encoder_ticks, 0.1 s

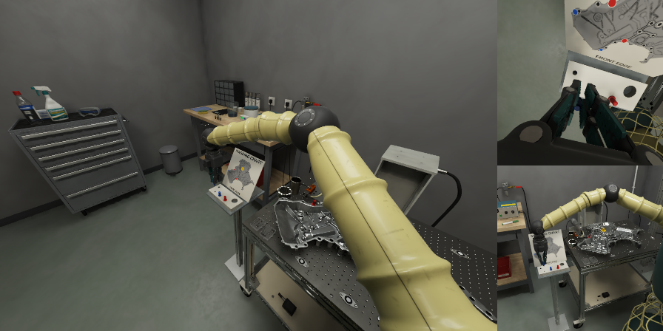R joints 114 -9 52 62 133 69 -84, 833 243 101, 0 0 -100, -66 -76 0, 10. Torso joints 505. Base. Camera 140 8 617, 85 8 -52, 9 -100 0
3343,1951,2643,2758,3559,2836,1087,10,505,0,0,2048

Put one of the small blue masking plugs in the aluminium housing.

3383,1990,2645,2818,3568,2834,1090,0,505,0,0,2048
